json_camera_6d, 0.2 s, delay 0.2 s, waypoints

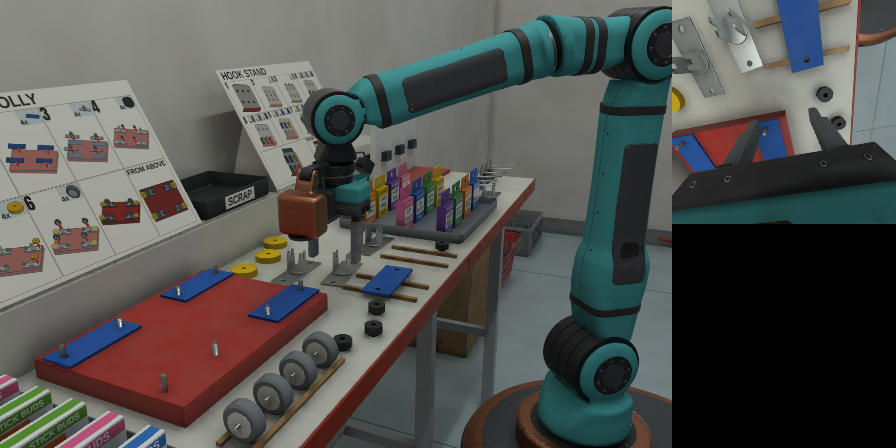R -3 47 1027, 1 96 29, 90 12 -42, 67. Base. Camera 447, -2 -95 -30
{"arm": {"position": [-0.003, 0.047, 1.027], "rotation": [0.436, -0.268, 0.859, 0.900, 0.121, -0.419], "gripper": 0.067}, "base": [0.000, 0.000, 0.000]}

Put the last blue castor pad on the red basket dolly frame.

{"arm": {"position": [0.077, 0.037, 1.087], "rotation": [0.460, -0.273, 0.845, 0.888, 0.119, -0.445], "gripper": 0.067}, "base": [0.000, 0.000, 0.000]}
